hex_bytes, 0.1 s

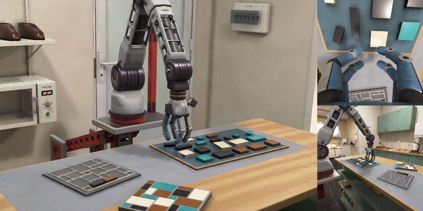R 77 495 1561, 0 100 0, 62 0 -79, 31, tips 18 -24 147, 18 23 147, -18 24 146, -18 -23 146. Camera 570, 1 23 97, 100 -2 0

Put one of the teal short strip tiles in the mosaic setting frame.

9127C980080280681AC13800800800800800800800800800800800800
